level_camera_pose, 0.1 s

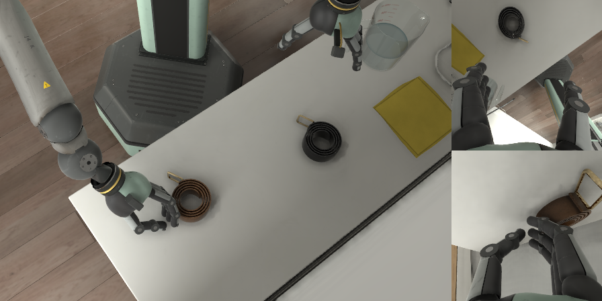R -56 1036 281, 62 74 -27, 64 -27 72, 3, tips 0 -11 144, 23 9 146, 0 10 146, -23 9 146. L 248 845 582, 0 100 0, -99 0 14, 126, tips 0 76 145, 23 -74 147, 0 -74 147, -23 -74 147. Camera 1070, 6 92 39, 100 -7 0
R486759320562574473564473572003t500500500i500500500m500500500r500500500 L562711396500600500401500514126t500500500i500500500m500500500r500500500

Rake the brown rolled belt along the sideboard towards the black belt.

R491759322562574473564473572003t500499500m500501500r500501500
